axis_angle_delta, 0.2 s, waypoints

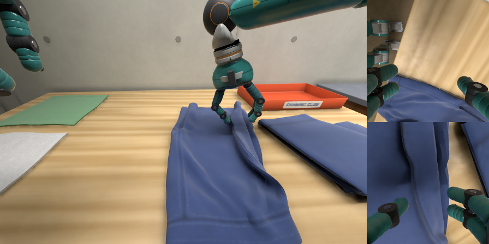R 446 -283 78, -19 -27 -94, -54 -77 33, 45, tips 0 -32 145, 12 30 147, -12 30 146. L 375 76 242, 0 0 -100, 100 5 0, 69, tips 0 44 146, 12 -43 147, -12 -42 146. Base. Head -20 32. Camera 192 -31 264, 80 -29 -53, -34 -94 0

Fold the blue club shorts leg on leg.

right position: -0.1 -0.1 -2.4; rotation: -0.97 0.22 0.05 0.4; gripper: 4.5; thumb: 0.0 0.0 0.0; index: 0.0 0.1 0.0; middle: 0.0 0.0 0.0
left position: 0.0 0.0 0.0; gripper: 7.0; thumb: 0.0 0.0 0.0; index: 0.0 0.0 0.0; middle: 0.0 0.0 0.0
base: 0.0 0.0 0.0
